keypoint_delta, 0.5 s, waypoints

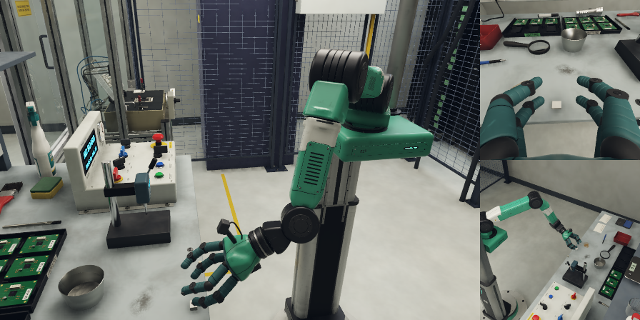R -92 531 539, -85 51 -12, -15 -1 99, 54, tips 18 -35 147, 18 35 147, -18 35 147, -18 -35 147. Camera 594, 0 43 90, 100 -1 0

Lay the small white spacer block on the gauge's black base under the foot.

R503508489500499496499499505t500500500i500500500m500501500r500501500
